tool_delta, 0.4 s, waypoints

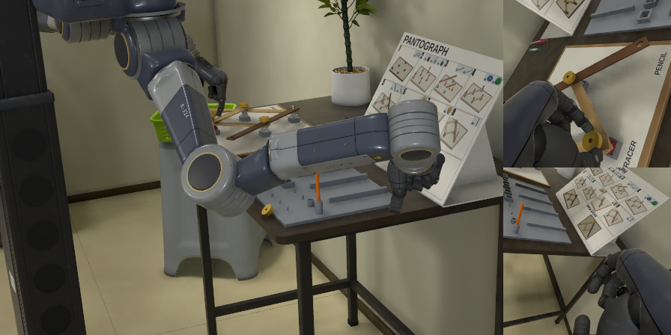R 203 495 1233, -8 95 30, 33 -26 91, 16, tips 18 25 107, 17 68 108, 6 43 74, -10 40 66, -22 39 60. L -132 553 2053, 1 100 0, -94 1 35, 10, tips 14 -29 124, 15 -63 126, 6 -45 63, -10 -43 56, -22 -41 51. Base. Camera 629, -2 33 94, 100 6 0

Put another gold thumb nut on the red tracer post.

R500500500500500500501t500500500i500500500m500500500r500500499l500501500 L500499506500500500490t502486496i502515495m500500501r500501500l500500500 B500500500
